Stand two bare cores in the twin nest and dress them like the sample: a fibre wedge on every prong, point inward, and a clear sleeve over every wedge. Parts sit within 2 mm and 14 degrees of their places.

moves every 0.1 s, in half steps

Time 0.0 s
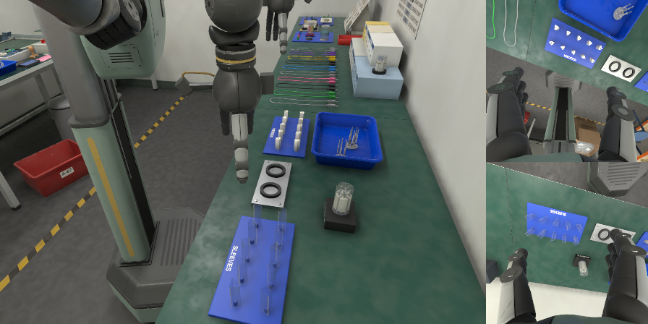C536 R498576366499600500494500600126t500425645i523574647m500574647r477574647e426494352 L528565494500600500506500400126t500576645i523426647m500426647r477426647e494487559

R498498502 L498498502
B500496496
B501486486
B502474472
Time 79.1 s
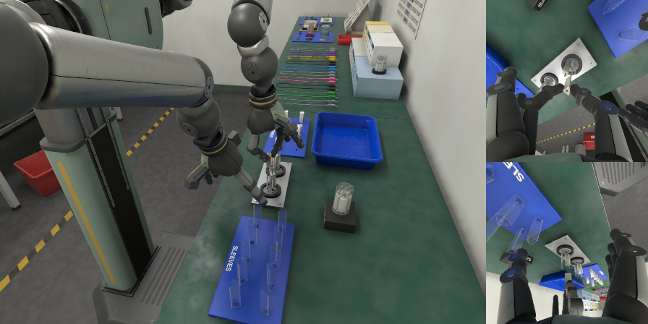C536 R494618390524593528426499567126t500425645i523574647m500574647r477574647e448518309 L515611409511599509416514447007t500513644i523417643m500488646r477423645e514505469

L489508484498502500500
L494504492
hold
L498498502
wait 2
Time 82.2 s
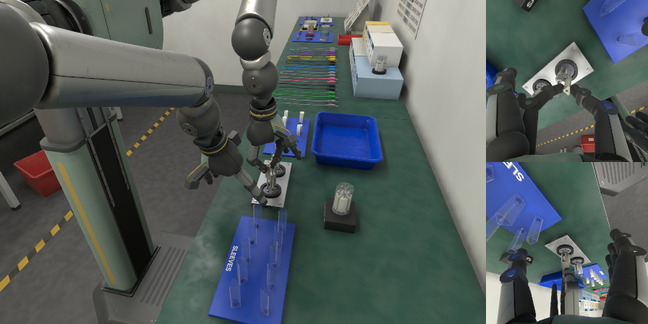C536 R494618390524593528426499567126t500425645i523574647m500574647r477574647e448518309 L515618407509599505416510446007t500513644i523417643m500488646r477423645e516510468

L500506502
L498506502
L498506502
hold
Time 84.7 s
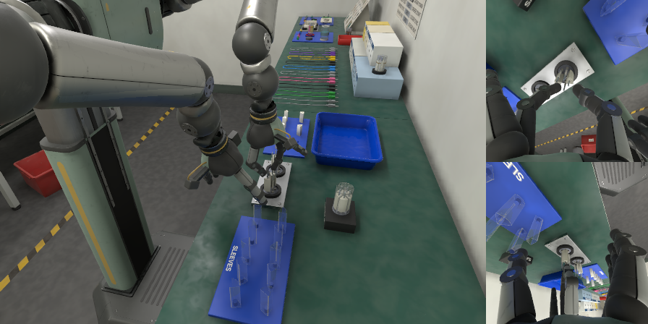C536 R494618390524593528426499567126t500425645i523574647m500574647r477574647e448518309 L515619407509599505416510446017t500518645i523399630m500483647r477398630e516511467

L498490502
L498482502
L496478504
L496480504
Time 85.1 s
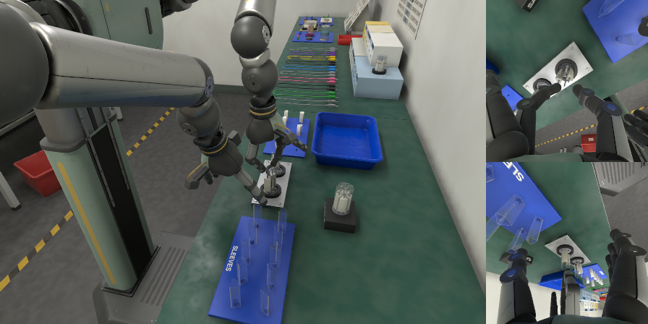C536 R494618390524593528426499567126t500425645i523574647m500574647r477574647e448518309 L514616407509599505416510446017t500518645i523398630m500483647r477398630e515510468

L498488502
hold
hold
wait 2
L500500504t500504501m500497500
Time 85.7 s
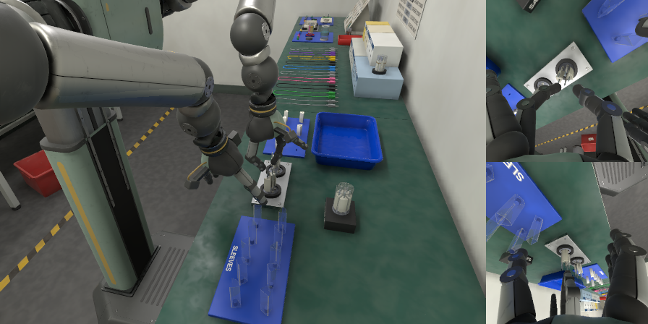C536 R494618390524593528426499567126t500425645i523574647m500574647r477574647e448518309 L514615407509599505416510446017t500518645i523398630m500483647r477398630e515509468

L504502504t500507501m500493500
L506502504t500510500m500490500
L506502504t500512500m500488500
L506502506t500511500m500490500
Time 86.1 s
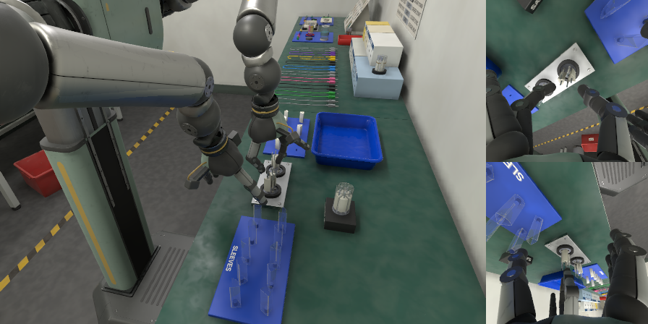C536 R494618390524593528426499567126t500425645i523574647m500574647r477574647e448518309 L516616407509599505416510446038t500528645i523398630m500472647r477398630e516509469

L506502506
L506502506
L504504504
L502506502
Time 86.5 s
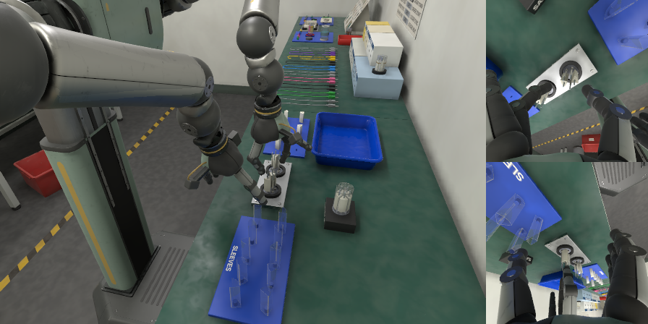C536 R494618390524593528426499567126t500425645i523574647m500574647r477574647e448518309 L517617408509599505416510446048t500534645i523398630m500468647r477398630e516510469

L500508502
L498514504
L498522504
L498526502
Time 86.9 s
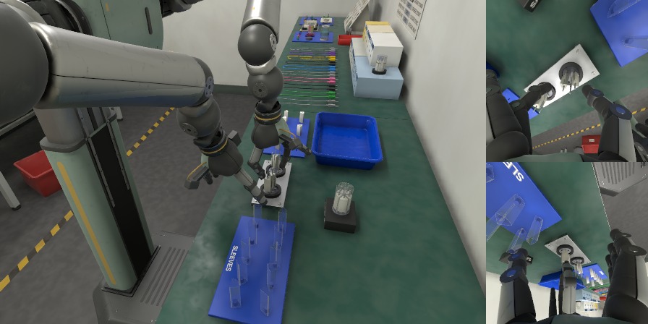C536 R494618390524593528426499567126t500425645i523574647m500574647r477574647e448518309 L517621408509599505416510446048t500534645i523398630m500468647r477398630e516512469

L498528502
L500530502
L500532504
L498518504
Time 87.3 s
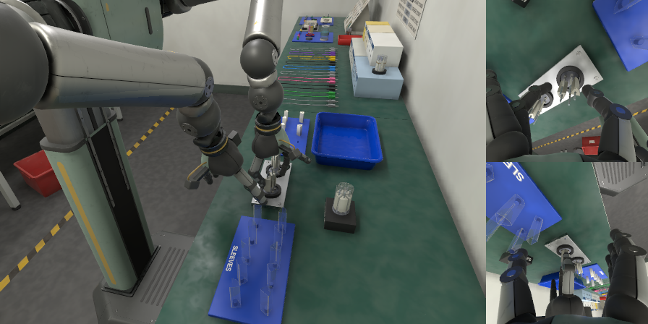C536 R494618390524593528426499567126t500425645i523574647m500574647r477574647e448518309 L518628408509599506416510446048t500534645i523398630m500468647r477398630e517517467

hold
L498498502
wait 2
L502498502
hold
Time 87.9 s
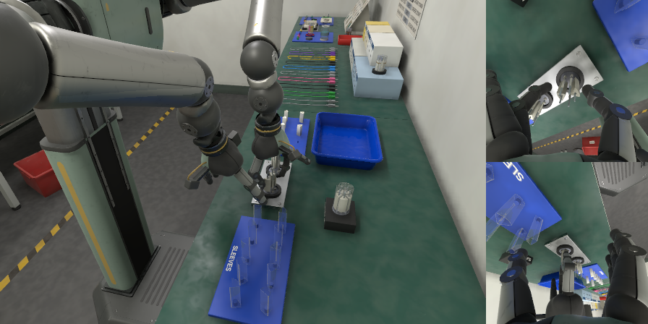C536 R494618390524593528426499567126t500425645i523574647m500574647r477574647e448518309 L518628408509599505416510446048t500534645i523398630m500468647r477398630e517517467

L502500504
hold
L500500504
hold
L500498504
hold
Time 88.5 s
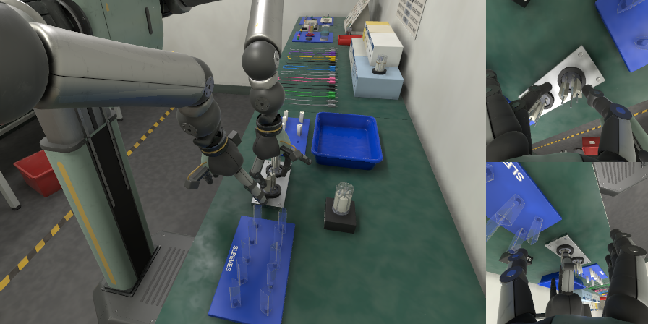C536 R494618390524593528426499567126t500425645i523574647m500574647r477574647e448518309 L519628409509599505416510446048t500534645i523398630m500468647r477398630e517517468

hold
L498500504
hold
L498500504
L498498504
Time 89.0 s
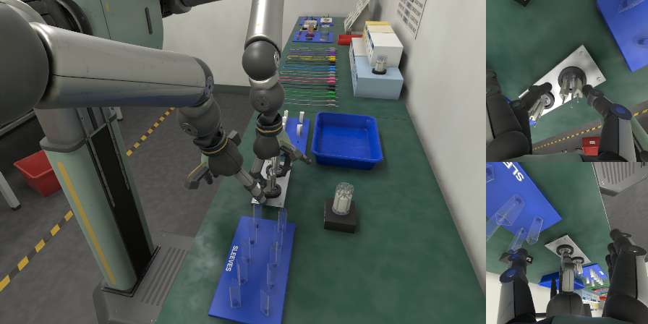C536 R494618390524593528426499567126t500425645i523574647m500574647r477574647e448518309 L518628409509599505416510446048t500534645i523398630m500468647r477398630e517517468

L496498504
hold
hold
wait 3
L500498504
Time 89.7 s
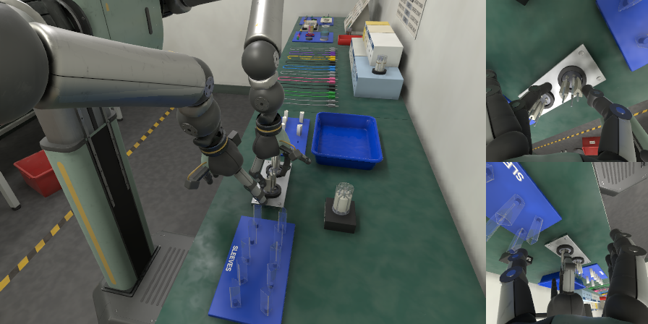C536 R494618390524593528426499567126t500425645i523574647m500574647r477574647e448518309 L518628409509599505416510446048t500534645i523398630m500468647r477398630e517517468

hold
L498498504
L496498504
L496500504
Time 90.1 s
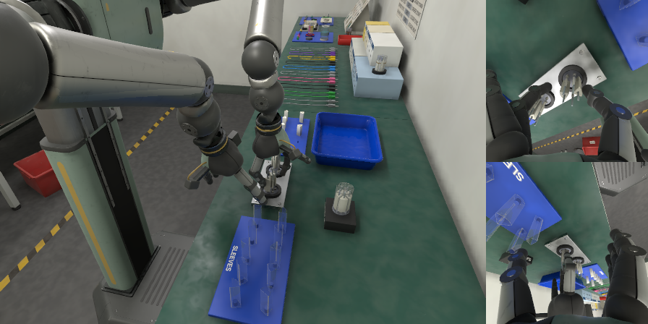C536 R494618390524593528426499567126t500425645i523574647m500574647r477574647e448518309 L518628410509599505416510446048t500534645i523398630m500468647r477398630e517517468

L498500504
L498500504
L498498504
L498498504
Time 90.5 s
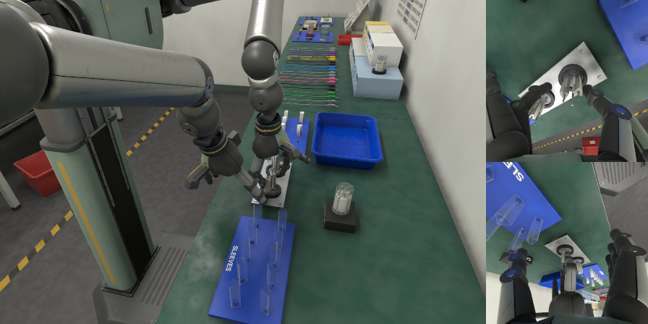C536 R494618390524593528426499567126t500425645i523574647m500574647r477574647e448518309 L518628410509599505416510446048t500534645i523398630m500468647r477398630e518517469

hold
hold
hold
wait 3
L500498504
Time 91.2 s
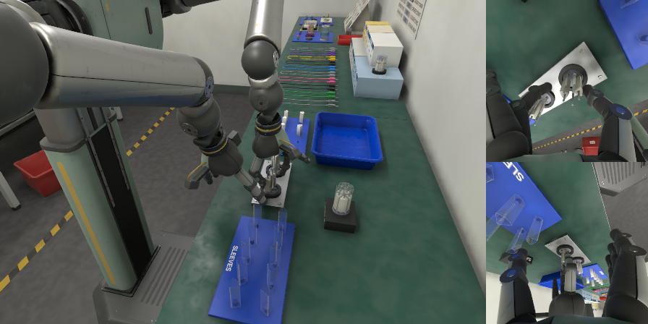C536 R494618390524593528426499567126t500425645i523574647m500574647r477574647e448518309 L518628410509599505416510446048t500534645i523398630m500468647r477398630e518517469

hold
L498498504
hold
hold
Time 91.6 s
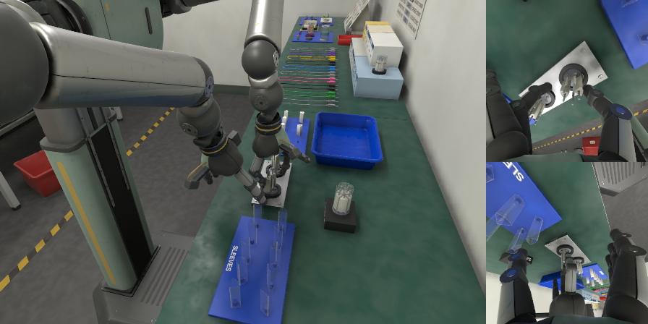C536 R494618390524593528426499567126t500425645i523574647m500574647r477574647e448518309 L518628410509599505416510446048t500534645i523398630m500468647r477398630e518517469

hold
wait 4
L496498504
L492498504
L492498502
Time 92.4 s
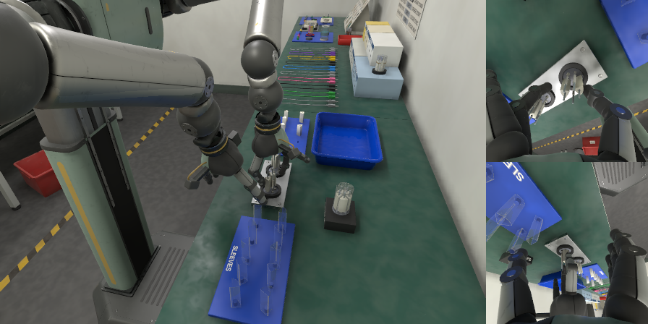C536 R494618390524593528426499567126t500425645i523574647m500574647r477574647e448518309 L518628411509599505416510446048t500534645i523398630m500468647r477398630e518517469

L492488500
L494478500
L496470500
L498466500
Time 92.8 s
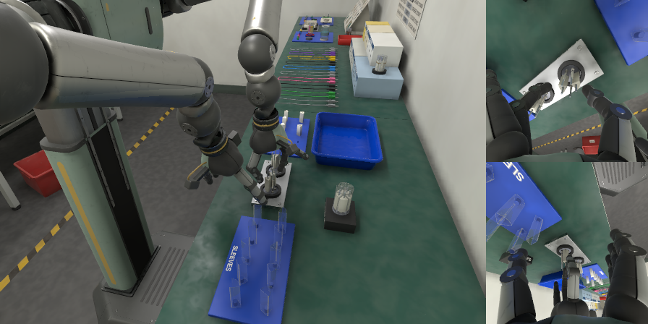C536 R494618390524593528426499567126t500425645i523574647m500574647r477574647e448518309 L516625410509599505416510446048t500534645i523398630m500468647r477398630e517514470

L498466502
L498470502
L500480502
hold
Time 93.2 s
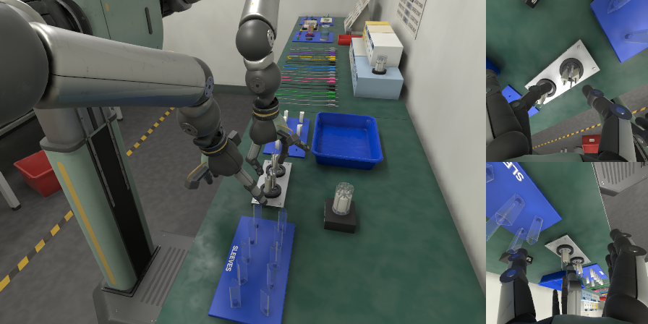C536 R494618390524593528426499567126t500425645i523574647m500574647r477574647e448518309 L517618410509599505416510446048t500534645i523398630m500468647r477398630e517511471

hold
hold
hold
L498492502t500496500m500504500
L498486508t500492500m500508500
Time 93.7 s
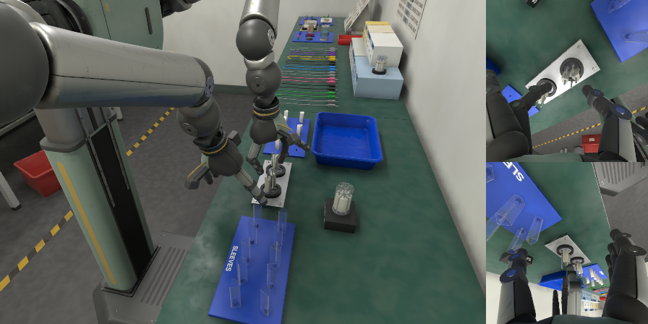C536 R494618390524593528426499567126t500425645i523574647m500574647r477574647e448518309 L517618410509599505416510446048t500534645i523398630m500468647r477398630e517510471

L501484526498496500500t500489500m500507500
L506484546498492500500t500494500m500506500
L512486570500484500500t500494500m500505500
L519492583500474500500t500496499i500501501m500507499e512490570
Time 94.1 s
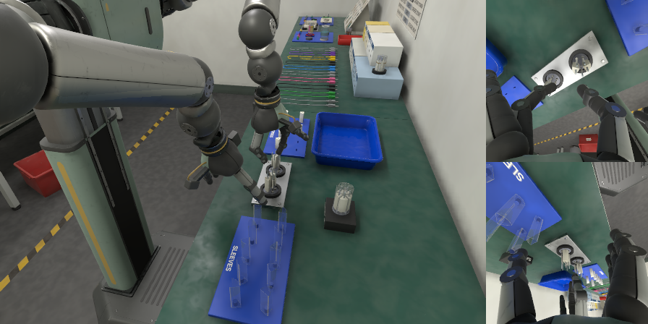C536 R494618390524593528426499567126t500425645i523574647m500574647r477574647e448518309 L518615419508599505420510440031t500525645i523398630m500476647r477398630e519508480

L519500591500470502500t500498500i500499500m500502500
L519502595500468502500m500501500
L519500595500468500500
L519498593500468500500
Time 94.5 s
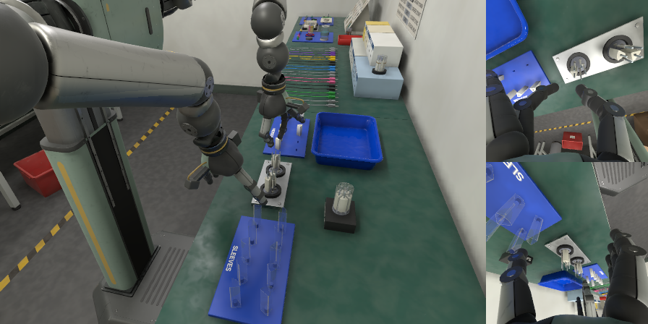C536 R494618390524593528426499567126t500425645i523574647m500574647r477574647e448518308 L523615439506600507436509423026t500523645i523398630m500479647r477398630e521508499

L517500593500468500500
L517500595500468500500
L517498595500470502500e485500587
L517498595500470502500
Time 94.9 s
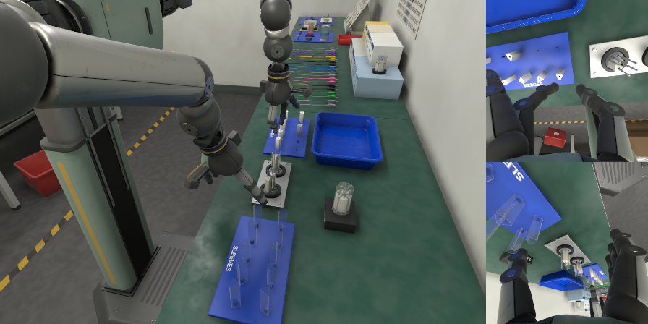C536 R494617390524593528426499567126t500425645i523574647m500574647r477574647e448518308 L527615460504600507456508410026t500523645i523398630m500479647r477398630e519508519

L517498593500468500500
L515502590500470500500
L517510579500474500500
L516518563502480500500
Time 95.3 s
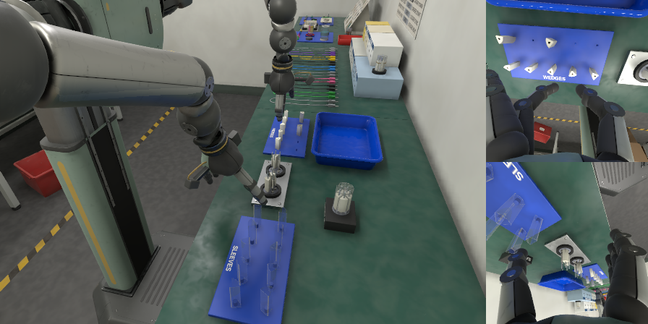C536 R494617390524593528426499567126t500425645i523574647m500574647r477574647e448518308 L531616479502600507477508403026t500523645i523398630m500479647r477398630e513511537

L512528548502484500500
L509532532500490500500e497516514
L505530522500494500500
L501520516500496500500
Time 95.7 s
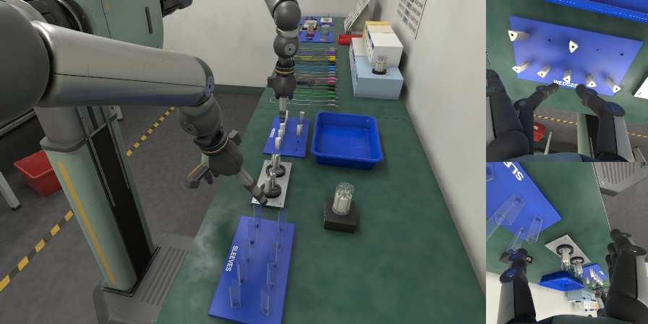C536 R494618390524593528426499567126t500425645i523574647m500574647r477574647e448518309 L533623487501600508486508401026t500523645i523398630m500479647r477398630e511514541

L498510508
L498502502500498498500
hold
hold
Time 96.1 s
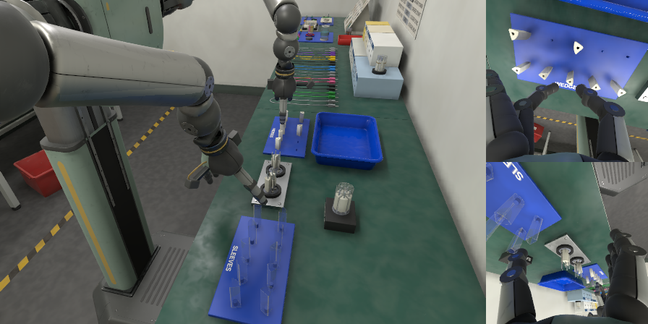C536 R494618390524593528426499567126t500425645i523574647m500574647r477574647e448518309 L533624489501600508487508401026t500523645i523398630m500479647r477398630e511515542

hold
hold
hold
L498498498
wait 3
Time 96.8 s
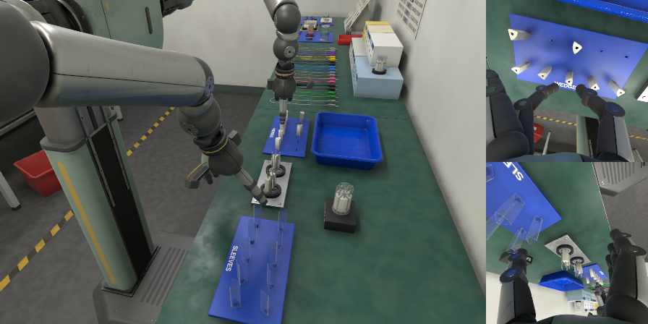C536 R494618390524593528426499567126t500425645i523574647m500574647r477574647e448518309 L533624488501600508487508401026t500523645i523398630m500479647r477398630e511515542

L498512498500498500500
L498526496e510524492
L498526498500498500500
L500520500500498500500e506526498
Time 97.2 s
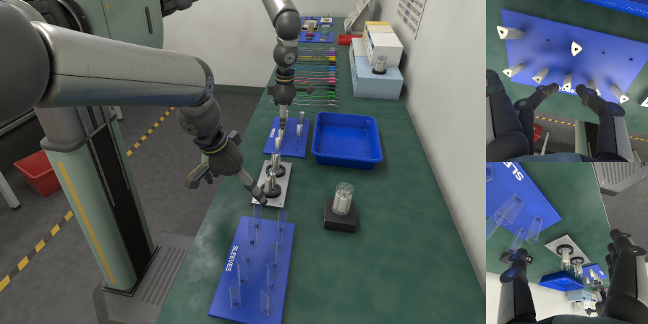C536 R494618390524593528426499567126t500425645i523574647m500574647r477574647e448518309 L533629488501600508489508401026t500523645i523398630m500479647r477398630e512519541

L500516500
L498514500
hold
L498500498
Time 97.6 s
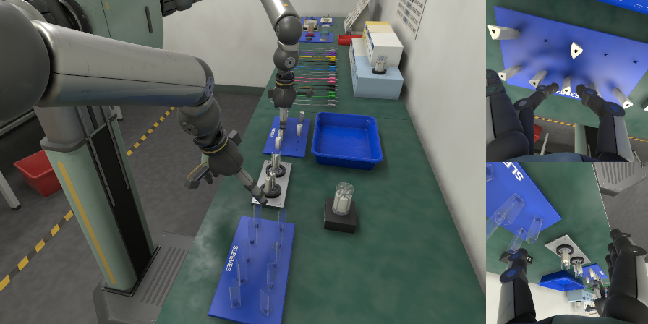C536 R494618390524593528426499567126t500425645i523574647m500574647r477574647e448518309 L533631488501600508489508401026t500523645i523398630m500479647r477398630e513522541

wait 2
Lt500498500m500502500
Lt500494500m500505500
Lm500505500
Lt500494500m500505500
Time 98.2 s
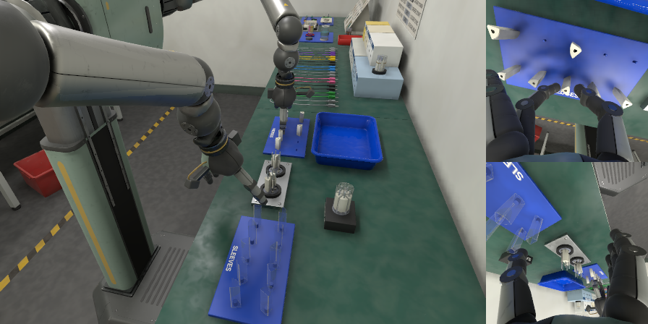C536 R494618390524593528426499567126t500425645i523574647m500574647r477574647e448518309 L533631487501600508489508401019t500520645i523398630m500483647r477398630e513522541

Lt500494500m500505500
Lt500498499m500503499
Lt500495498i500501500m500508497r500501501
Lt500493497i500505504m500511496r500505504
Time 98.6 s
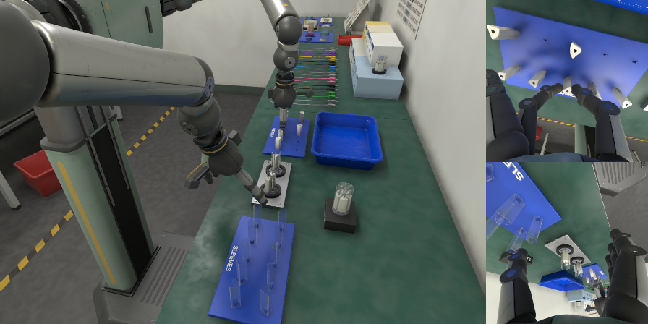C536 R494618390524593528426499567126t500425645i523574647m500574647r477574647e448518309 L533631487501600508489508401011t500516645i523399631m500486646r477398630e513522541

Li500507506m500509497r500508507
Li500506505
Li500505503r500506505
Li500504503r500507505
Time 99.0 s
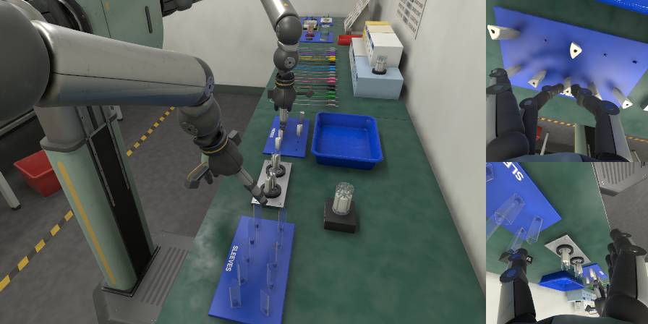C536 R494618390524593528426499567126t500425645i523574647m500574647r477574647e448518309 L533631487501600508489508401008t500514644i523408638m500488646r477406636e513522541

Lm500508497r500505503
Li500505503
Li500502501
hold
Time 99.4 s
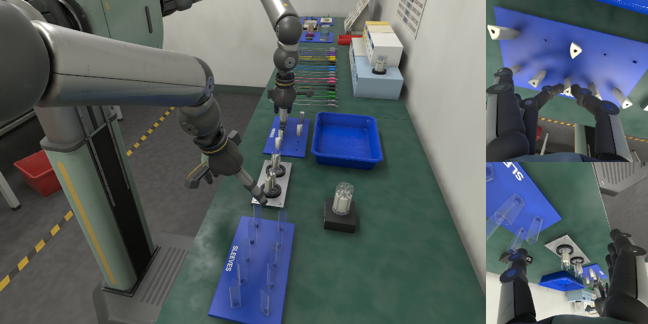C536 R494618390524593528426499567126t500425645i523574647m500574647r477574647e448518309 L533631487501600508489508401007t500514644i523413641m500489646r477415643e513522541

L498494502i500502501r500496498
L498486502
L498480502i500504502
L498474502
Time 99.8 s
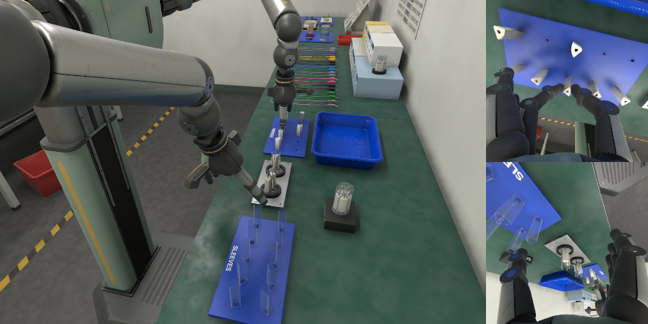C536 R494618390524593528426499567126t500425645i523574647m500574647r477574647e448518309 L533629488501600508489508401007t500514644i523415642m500489646r477412641e512520542

L498468502i500503502
L498462498i500504502r500501500
L496454486500502500500
L493446472502506500500i500501500r500502501
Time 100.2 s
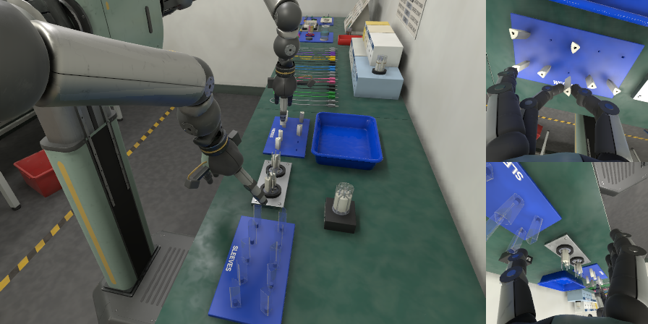C536 R494617390524593528426499567126t500425645i523574647m500574647r477574647e448518309 L533621487501600508488508401007t500514644i523419644m500489646r477413641e511517543

L488444452502510500500i500501500r500504502
L486450436502516500500i500501500r500505503e516462445
L481470421500520500500i500503501e521454423
L479488409500524500500
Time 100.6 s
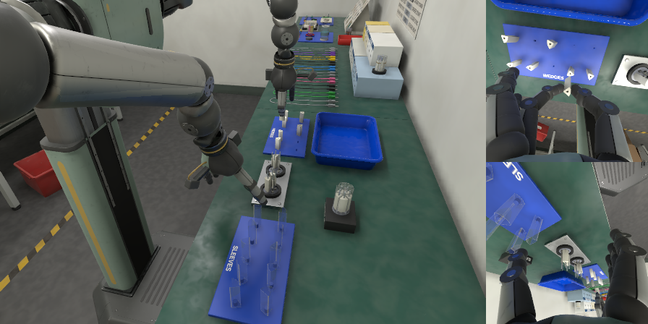C536 R494618390524593528426499567126t500425645i523574647m500574647r477574647e448518309 L530612473502600509477509403007t500514644i523421644m500489646r477417643e515508531

L479496405500526500500
L477500403500526500500e522492401
L477494403500526500500
L475488403500526500500
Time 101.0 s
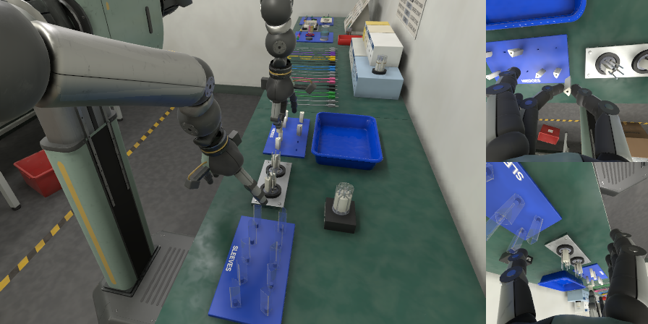C536 R494618390524593528426499567126t500425645i523574647m500574647r477574647e448518309 L526611451504600509458510410007t500514644i523422645m500489646r477418644e519505510

L473490403500526500500
L473496409500524498500
L480504435498516498500
L487510458498510500500
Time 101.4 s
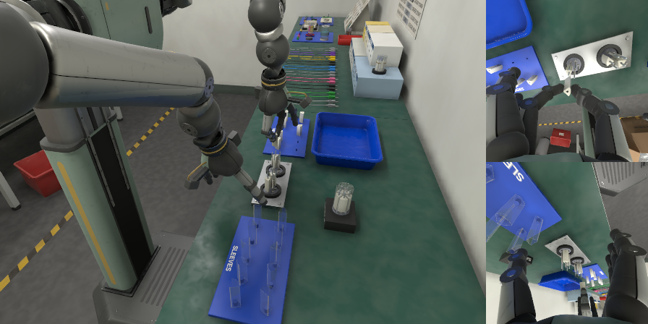C536 R494618390524593528426499567126t500425645i523574647m500574647r477574647e448518309 L521610432506599508444510418007t500514644i523422645m500489646r477418644e520505492

L493510478
L496508488498502500500
L498504494
hold
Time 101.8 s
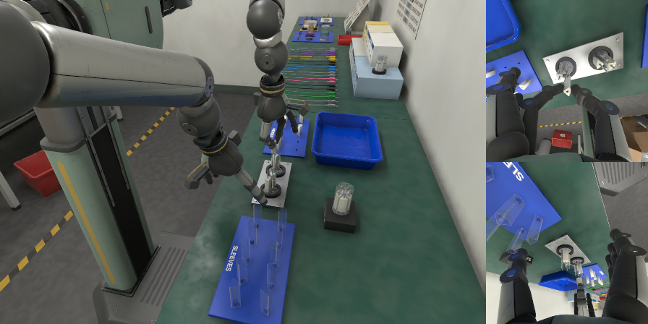C536 R494618390524593528426499567126t500425645i523574647m500574647r477574647e448518309 L520612428506600508442509419007t500514644i523422645m500489646r477418644e520507488

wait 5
L498498504
hold
hold
hold
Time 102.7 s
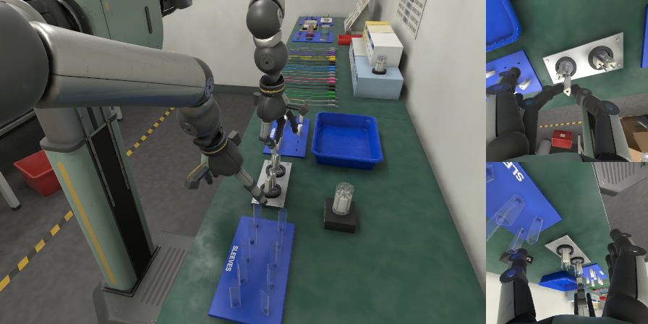C536 R494618390524593528426499567126t500425645i523574647m500574647r477574647e448518309 L520612428506600507442509419007t500514644i523422645m500489646r477418644e520507488

L500500506498500502500
L502502506496498502500
L502504506494498502500
L502504504494498504500
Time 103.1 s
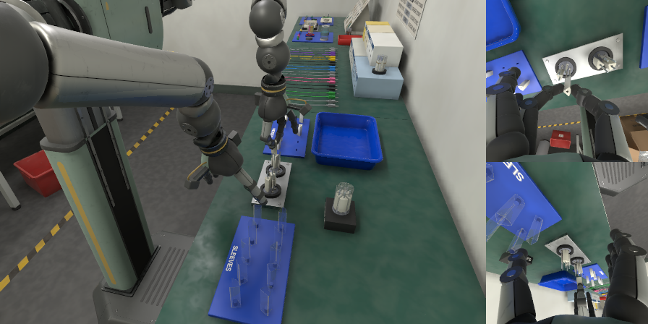C536 R494618390524593528426499567126t500425645i523574647m500574647r477574647e448518309 L521613429505600505443507418007t500514644i523422645m500489646r477418644e521508491

L500506502
L498506502
L498506502
L498506502
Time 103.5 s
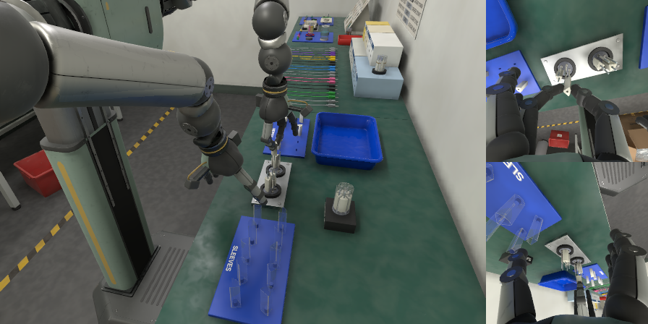C536 R494618390524593528426499567126t500425645i523574647m500574647r477574647e448518309 L521614429503600504443505418007t500514644i523422645m500489646r477418644e521509492

L498504502
hold
hold
hold
hold
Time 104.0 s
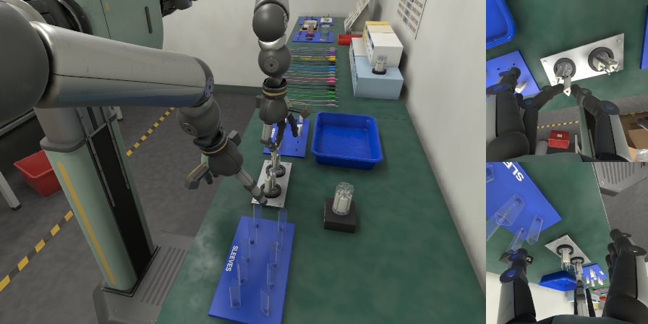C536 R494618390524593528426499567126t500425645i523574647m500574647r477574647e448518309 L521615429503600504443505418007t500514644i523422645m500489646r477418644e521510492

L498504502
L498510502
L498512502
L498512502
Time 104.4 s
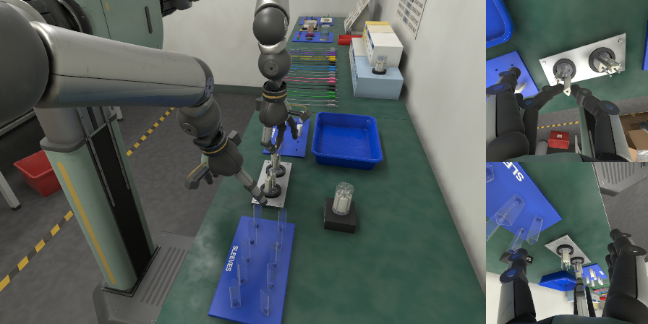C536 R494618390524593528426499567126t500425645i523574647m500574647r477574647e448518309 L521617429503600504443505418007t500514644i523422645m500489646r477418644e521511491

L498510502
L498508502
L498508502
L500506500
